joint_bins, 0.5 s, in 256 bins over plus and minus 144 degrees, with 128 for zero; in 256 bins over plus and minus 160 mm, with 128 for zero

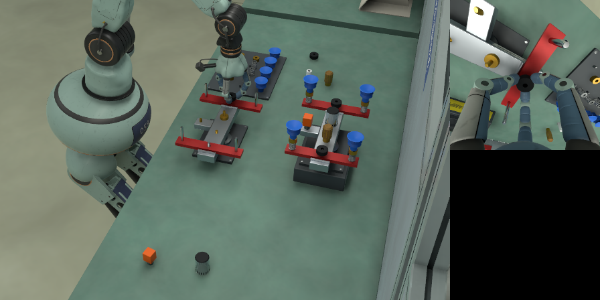R joints 2 2 124 0 44 -91, 346 -12 97, 0 0 -100, 2 100 0, 23, tips 0 -19 145, 17 9 146, -17 10 146. Torso joints 230. Base. Camera 780 -1466 1230, -22 71 -66, 96 29 -1

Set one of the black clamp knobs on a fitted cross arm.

128 128 128 128 128 181 15 128 128 128 128 128 128 128 128 128 128 128 128 128
